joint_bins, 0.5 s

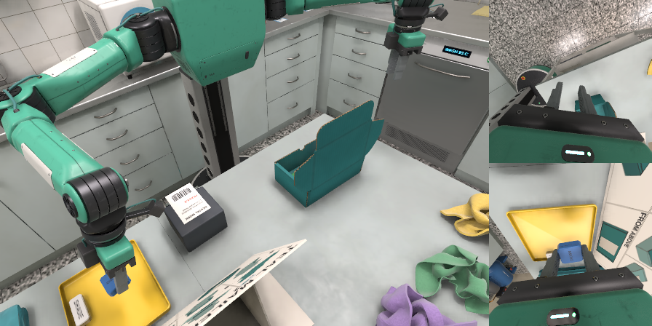R joints 82 66 -84 83 -109 89 -84, 626 -580 114, 6 -27 -96, 98 19 1, 43. L joints 93 54 -82 103 -86 100 -71, 578 300 222, 0 0 -100, 86 -50 0, 32. Torso joints 652. Camera 997 -460 625, -64 35 -68, 55 83 -10

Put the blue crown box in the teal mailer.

134 127 129 183 131 138 126 86 127 128 128 128 127 127 128 74 130
